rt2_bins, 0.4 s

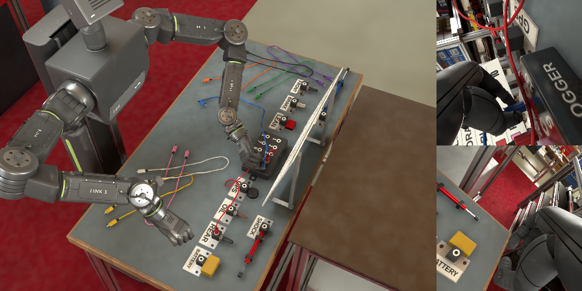R 490 -315 197, 0 0 -100, 100 0 0, 5, tips 15 26 91, 15 52 92, 5 37 62, -8 34 56, -18 32 50. L 552 114 51, 83 21 -53, -25 97 -1, 0, tips 13 -32 104, 13 -51 106, 6 -38 53, -8 -36 47, -18 -35 43. Base. Camera 908 -805 1381, -31 54 -78, 88 46 -3

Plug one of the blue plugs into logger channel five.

0 128 128 128 128 128 128 239 128 128 128 128 128 128 128 128 128 128 128 128 128 128 128 128 128 129 128 128 128 253 127 132 130 127 123 130 128 128 128 128 128 128 128 128 128 128 128 128
